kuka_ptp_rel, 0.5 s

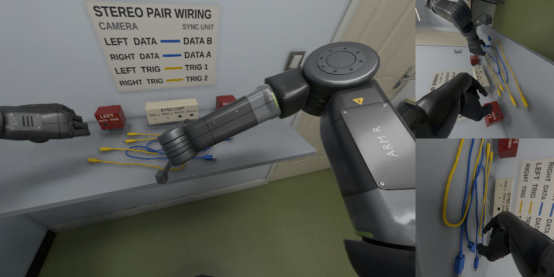R joints 121 16 -116 113 51 -87 57, 521 -92 36, 35 -66 -67, 88 47 0, 14, tips 15 27 124, 16 68 125, 6 43 74, -10 40 66, -21 39 59. L joints 86 69 -57 114 97 -57 -60, 513 236 133, 71 0 -70, -1 100 -1, 10, tips 15 -29 124, 15 -65 125, 6 -44 74, -10 -40 66, -22 -39 60. Torso joints 230. Base. Camera 128 -19 396, 73 -20 -65, -24 -97 3

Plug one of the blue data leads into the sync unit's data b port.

R: PTP_REL {A1 -0.16, A2 -0.87, A3 0.54, A4 -0.80, A5 1.07, A6 -1.29, A7 0.53}
R: GRIP(18.3)
L: PTP_REL {A1 0.02, A2 -0.02, A3 -0.01, A4 0.03, A5 -0.04, A6 -0.01, A7 0.06}
L: GRIP(10.8)
